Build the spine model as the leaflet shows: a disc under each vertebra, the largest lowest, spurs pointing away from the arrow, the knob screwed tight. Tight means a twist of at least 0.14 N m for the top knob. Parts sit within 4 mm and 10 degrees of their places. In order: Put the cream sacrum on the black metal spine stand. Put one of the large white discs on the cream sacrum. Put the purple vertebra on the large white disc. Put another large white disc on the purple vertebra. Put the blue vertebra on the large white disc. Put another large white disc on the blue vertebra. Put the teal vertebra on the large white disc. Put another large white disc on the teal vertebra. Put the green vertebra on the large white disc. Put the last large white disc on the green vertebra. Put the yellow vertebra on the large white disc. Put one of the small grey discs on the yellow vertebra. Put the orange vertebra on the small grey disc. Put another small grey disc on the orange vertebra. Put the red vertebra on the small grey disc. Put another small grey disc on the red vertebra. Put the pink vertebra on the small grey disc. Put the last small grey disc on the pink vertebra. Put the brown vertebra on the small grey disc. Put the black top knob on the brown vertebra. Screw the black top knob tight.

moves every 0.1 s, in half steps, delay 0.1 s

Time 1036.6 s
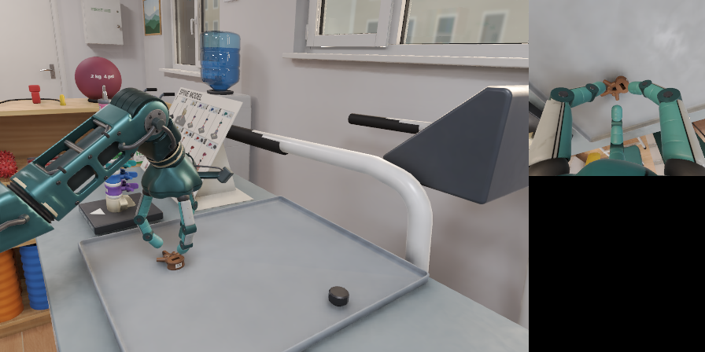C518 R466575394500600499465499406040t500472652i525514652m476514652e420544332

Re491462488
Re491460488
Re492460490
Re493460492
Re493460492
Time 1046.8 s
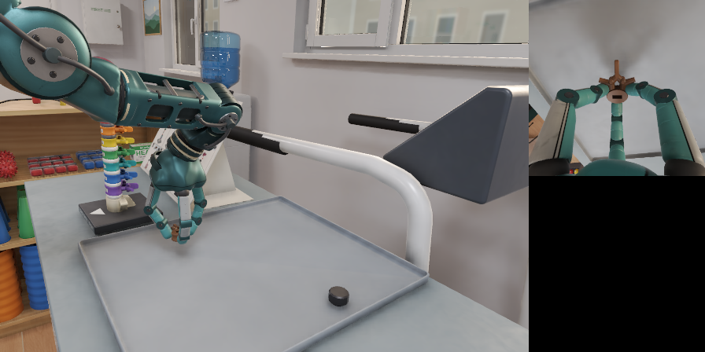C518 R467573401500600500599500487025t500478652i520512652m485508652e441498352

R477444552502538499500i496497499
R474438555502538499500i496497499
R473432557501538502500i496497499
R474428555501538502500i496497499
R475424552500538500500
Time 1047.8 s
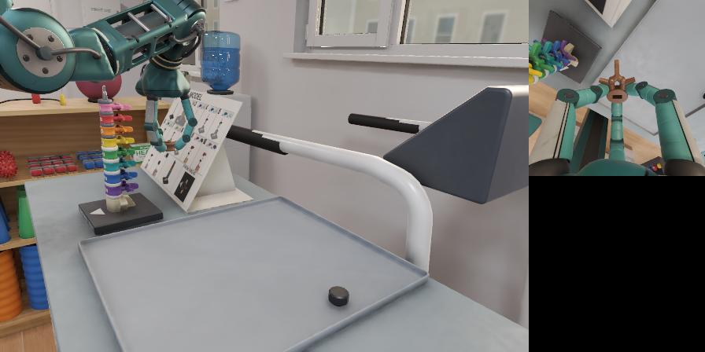C518 R455536426500600500568500426025t500478652i520512652m485508652e433497360

R470414528500534500500
R462416525500532500500
R452420520500530500500i497497498m502499499
R440430516500530500500i497496498
R428440514500530500500i497496498
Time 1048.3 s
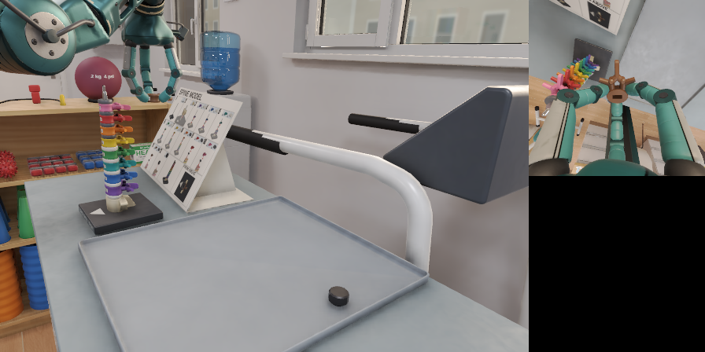C518 R446514433500600500543500410025t500478652i520512652m485508652e430492367

R420460520500530500500t500504499i497496499
R416480528500530500500i497497499
R422500532500524500500i497496499
R435512531500518500500i496496498
R457516521i496496498
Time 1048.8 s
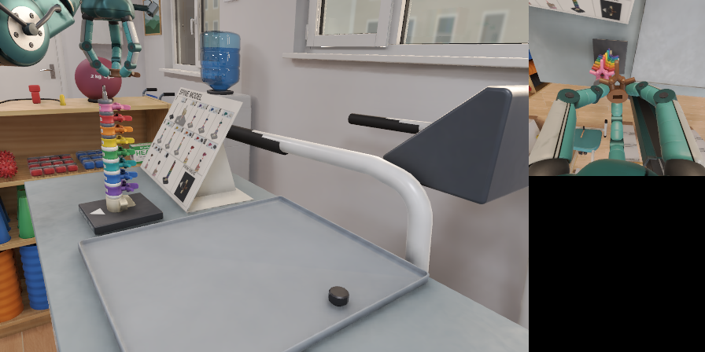C518 R426505439500600501518501402025t500478653i520512652m485509652e417490373

R475514512500504500500i496496498
R491508504t500503498i496496498
Ri496496498
Ri496497498
Ri497497498
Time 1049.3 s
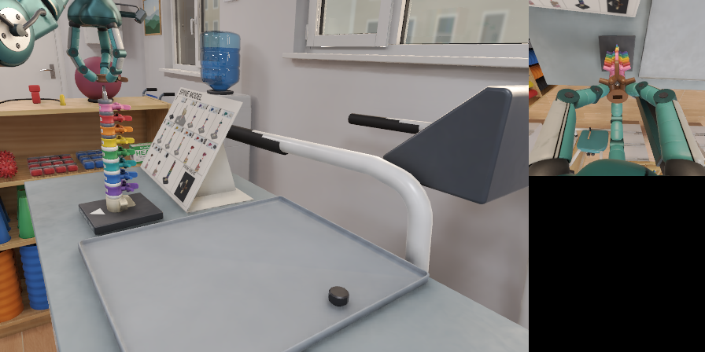C518 R419508442500600500513500401025t500478652i520512652m485509652e413491374

Ri497497498
Ri497497499
Ri496496499
Ri496496499
Ri496496498
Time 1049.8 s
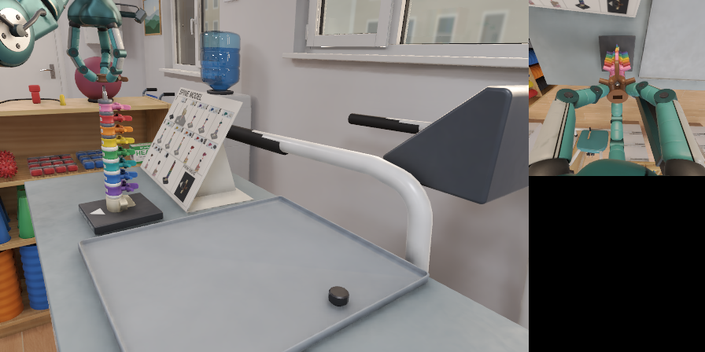C518 R419508442500600500514500401025t500478652i520512652m485509652e413491374

Ri496496498
Ri496496498
R500502500i497497498
R499504503i497497498
R501504502i497497498
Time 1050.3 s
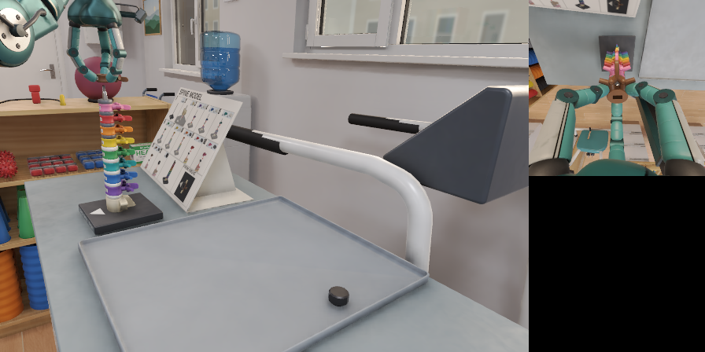C518 R419508442500600500514500401025t500478652i520511652m485509652e413491374

R500504500i496496498
R500504500i496496498
R500504500i496496498
R500502500t500503499i496496499
R500502500i496497499
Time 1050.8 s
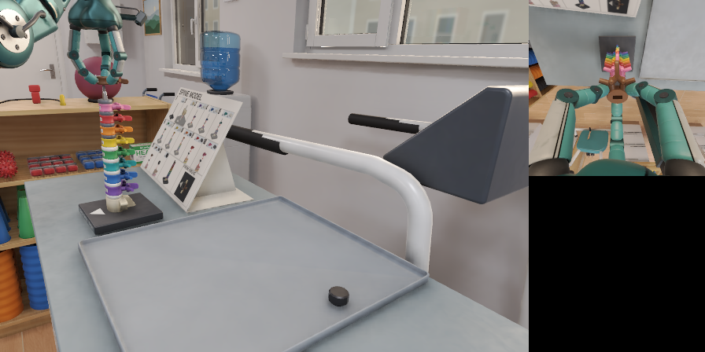C518 R419509443500600500514500401025t500478652i520512652m485509652e413491373

R500504500
R500504500i496496498
R500504500
R500504500
R499506498i496497498
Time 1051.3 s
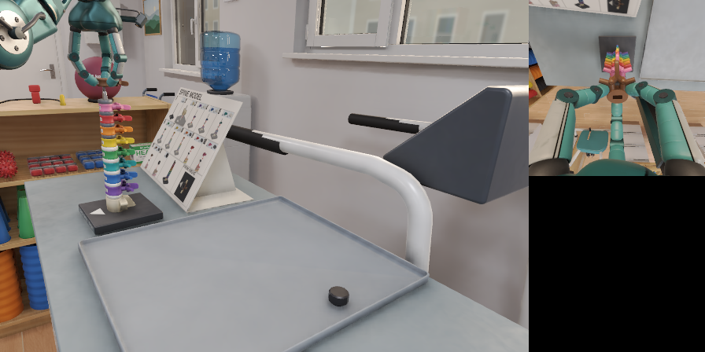C518 R419510443500600500514500401025t500478652i520512652m485509652e413492373

R501506497
R502506499i497497498
R500506500i497497498
R500506500i496496498
R500506500i496496498
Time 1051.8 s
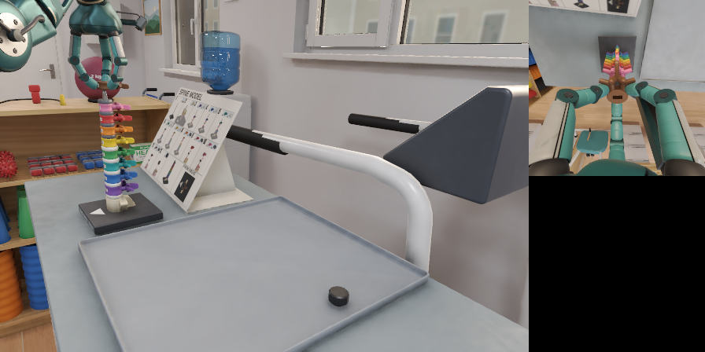C518 R419511443500600500514500401025t500478652i520512652m485509652e413492372

R500504500i496496498
R500504500i496496499
R500504500i496496499
R500506500i497497499
Ri497497498
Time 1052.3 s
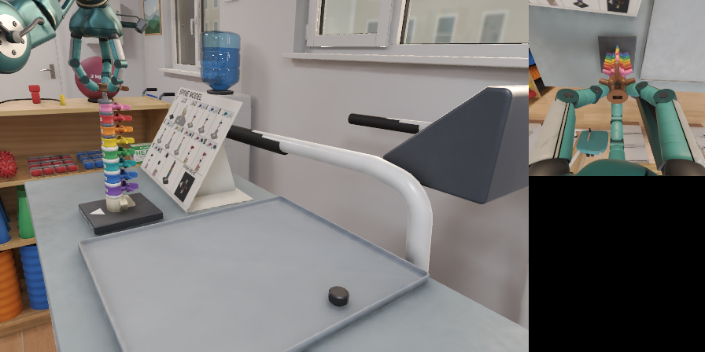C518 R419513443500600500514500401025t500478652i520511652m485509652e413493372

R500502500i496496498
hold
Ri496496498
Ri496497498
Ri496497498
Ri497497498
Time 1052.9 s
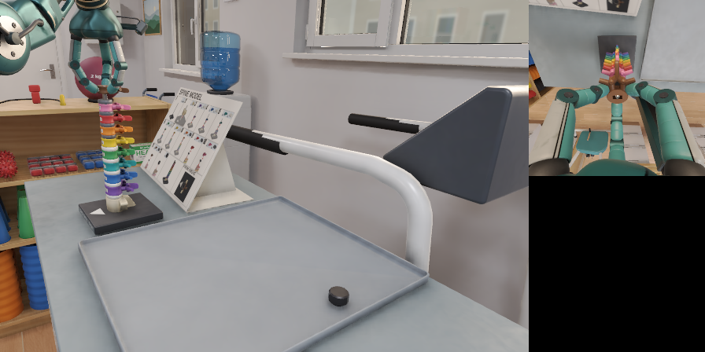C518 R419513443500600500514500401025t500478652i520511652m485509652e412493371

Ri497497498
Ri496496498
R500502500i496496499
R500506500
R500508500i496496499
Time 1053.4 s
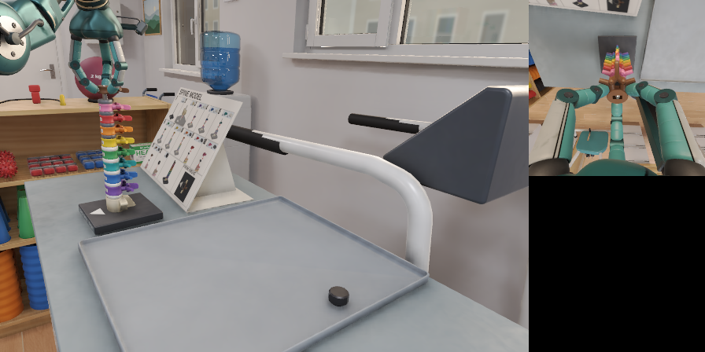C518 R419514443500600500514500401025t500478652i520512652m485509652e412493371

R500506500i496497498
R500506500
R500508500
R500508500
hold
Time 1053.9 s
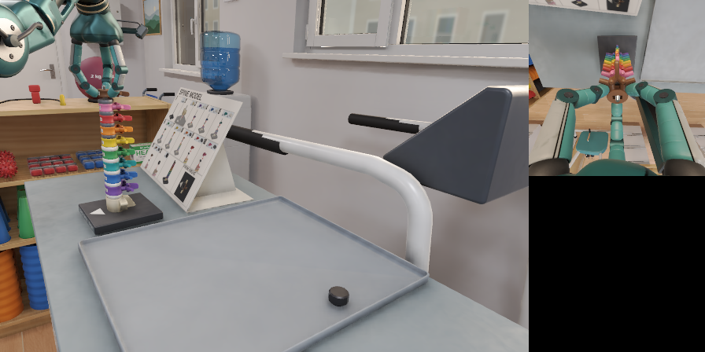C518 R419516443500600500514500401025t500478652i520512652m485509652e412494371

R500504500
hold
R500504500
hold
R500502500
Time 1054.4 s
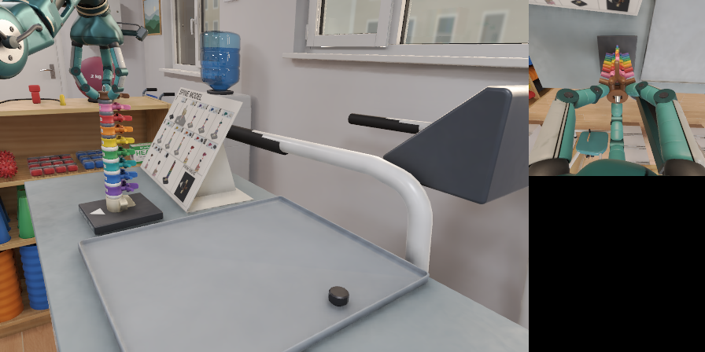C518 R419517443500600500514500401025t500478652i520512652m485509652e412495370

hold
hold
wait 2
Rm503498499
Rt500501500i499499500m501499500
Rt500499500i501500500m499500500
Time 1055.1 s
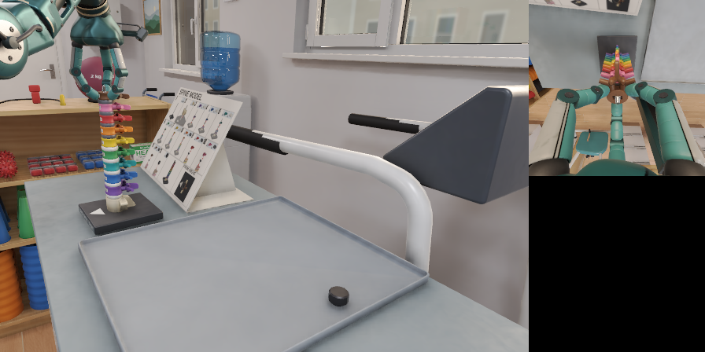C518 R419517443500600500514500401023t500479652i519511652m486508652e412495370

Rm499501500
Rt500497500i503502500m497502500
Rt500496500i503502500m496502500
Rt500495500i504503500m492505500
Ri502501501
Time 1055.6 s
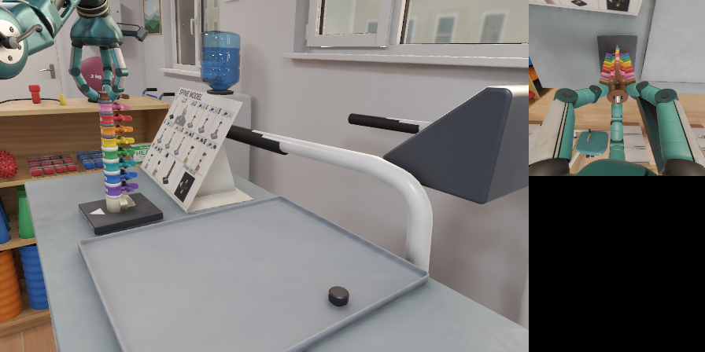C518 R419517443500600500514500401028t500477652i521512652m483510652e412495370

Rt500498501i502501501
Rt500499501
hold
hold
hold
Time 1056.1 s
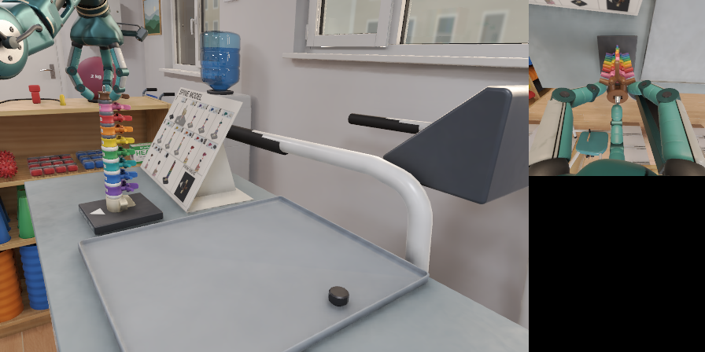C518 R419517443500600500514500401038t500473653i524514652m477514652e412495370

R500498500
R500494500
R500488500
R499480498
R499476498
R502474499
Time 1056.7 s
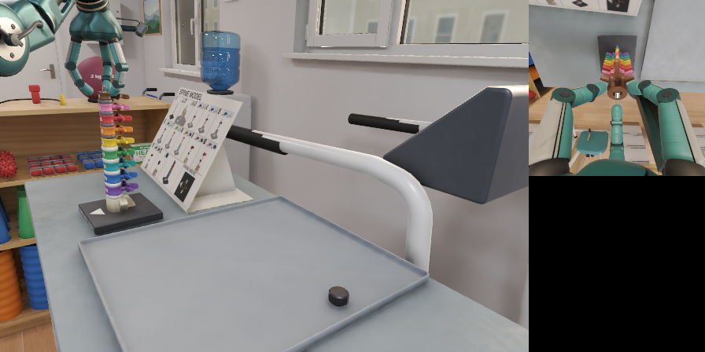C518 R419514443500600500514500401038t500473653i524514653m477514652e412494371

R503474501
R500476500
R500480500
R500486500
R500492500
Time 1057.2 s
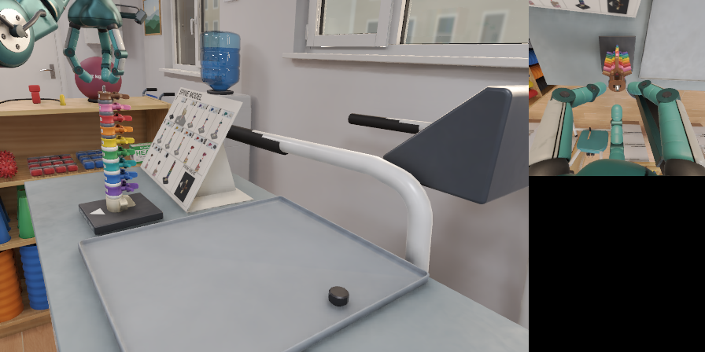C518 R420508443500600501514501401038t500473653i524514653m477514652e413491373

hold
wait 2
Rt500496501i503502501m496502502
Rt500481504i516509504m484509505
Rt500465504i533519504m466519504
Rt500452500i541524500m458524500
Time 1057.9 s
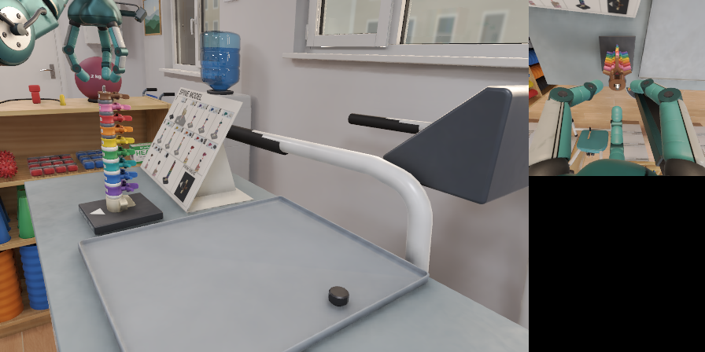C518 R419507443500600500514500401058t500462656i532518655m468518656e413491374

Rt500461496i535520496m465520496
Ri521512495
Rt500491497
hold
hold
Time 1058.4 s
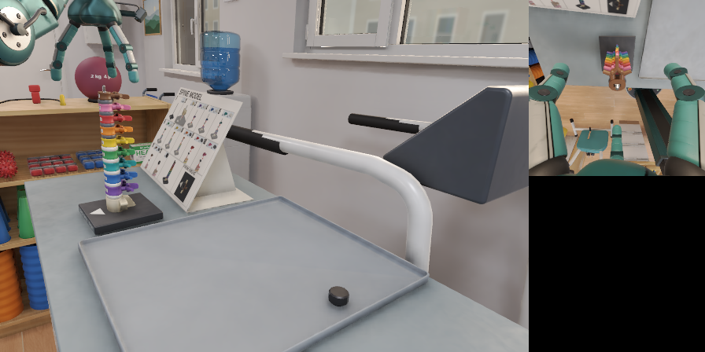C518 R419507443500600500514500401148t500416653i572542653m428542653e413491374

hold
R509498495t500505500i498499500m501499500
R520498486t500513500i494496500m506496500
R542496475i490494500m510495500
R559496465t500510500i490494500m509495500
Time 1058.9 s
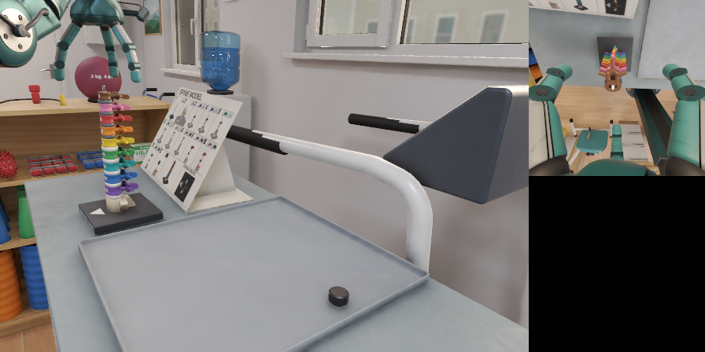C518 R422507441500600500514500401139t500424653i568539653m432539653e414491373

R575498454t500506499i491495499m508495499
R585502448500502500500t500505500i491495500m509495500
R588506445500504500500t500504500i490494500m509495500
R588510445498504501500t500505500i490494500m510495500
R586516446498504501500t500507500i490494500m509495500
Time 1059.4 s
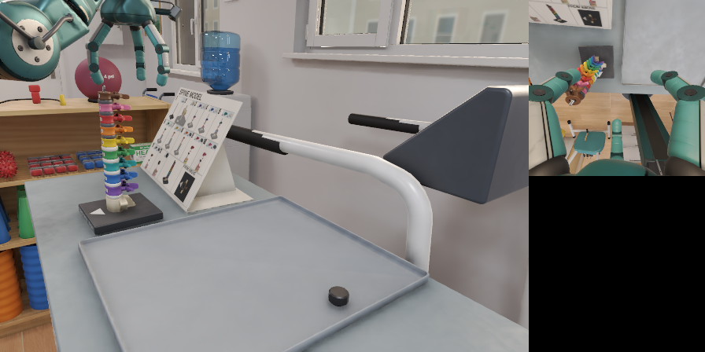C518 R443507428500600501512501401110t500434653i553531653m446531653e425495367

R584520446498506501500t500508500i490494500m509495500
R584524446500506500500t500508500i490494500m510494500
R584526446499504498500t500508500i490494500m510494500
R584526446499504498500t500508500i490494500m510494500
R584528446500504500500t500508500i489494500m511494500
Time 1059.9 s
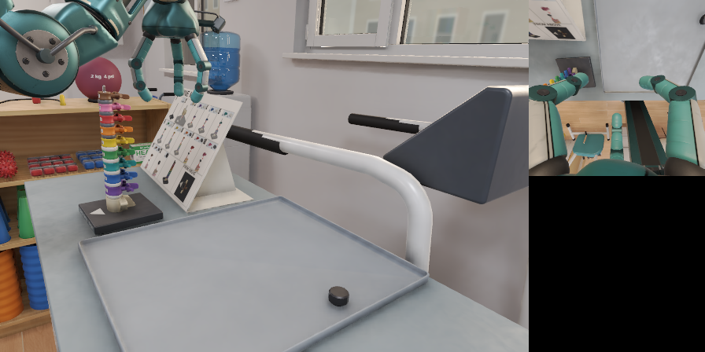C518 R466513414500600500508500400080t500446652i539522653m460523653e435498357

R583528447500506500500t500511500i489494500m511494500
R583528447t500512500i495497500m510494500
R583528447499504498500t500512500i495497500m505497500
R582528445500506500500t500512500m503498500
R581526448500506500500t500503499i494497498m506497498
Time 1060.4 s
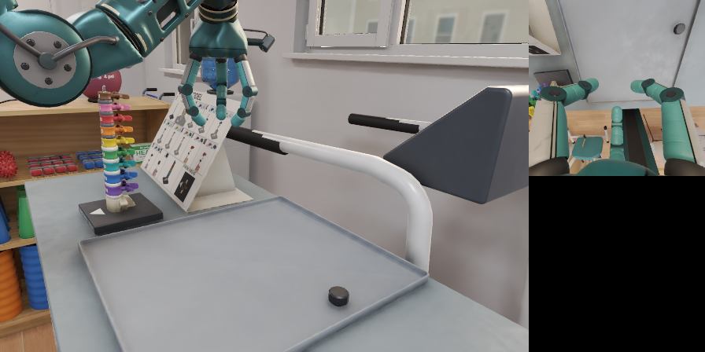C518 R488521400500600500503500400051t500462653i528516653m472516653e445499347

R583526449t500511496i484491493m517490493
R583526449499504498500t500504500i501500500m500500499
R585528448499506498500t500507499i495497498m505497498
R584528446500506500500t500499502i508505503m491505503
R583526447500504500500
